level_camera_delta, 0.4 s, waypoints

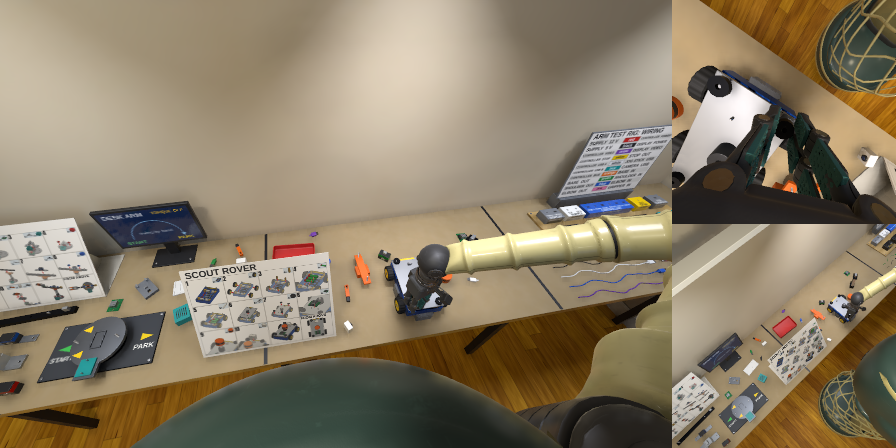R 250 797 391, -1 100 1, -90 -1 -44, 21. Base. Camera 1672, 0 74 67, 100 0 0

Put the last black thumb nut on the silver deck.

R500507500500500500479 B500500500
